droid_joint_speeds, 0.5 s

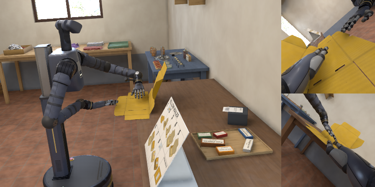R joints -24 25 -59 127 113 48 -116, 284 1 743, 52 17 -84, 79 27 55, 39, tips 59 94 70, 27 144 97, 4 154 102, -17 146 96, -40 123 85. L joints 54 43 -68 81 118 -60 -77, 517 126 777, -1 -28 -96, 5 96 -28, 30, tips 55 -104 74, 27 -144 97, 4 -154 102, -18 -144 98, -40 -123 85. Torso joints 631. Base. Camera 457 -2010 1517, 4 95 -31, 100 -6 -6

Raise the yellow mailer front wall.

[-0.13, -0.45, -0.16, -0.46, -0.50, 0.23, 0.27, 0.58, 0.000, 0.000, 0.000, 0.000, 0.000, 0.000, 0.000, 0.000, 0.000, 0.000, 0.000, 0.000, 0.000, 0.000, 0.000, 0.08, -0.30, 0.01, -0.56, 0.05, -0.43, -0.45, 0.69, 0.000, 0.000, 0.000, 0.000, 0.000, 0.000, 0.000, 0.000, 0.000, 0.000, 0.000, 0.000, 0.000, 0.000, 0.000, 0.000, 0.000, 0.000, 0.000]
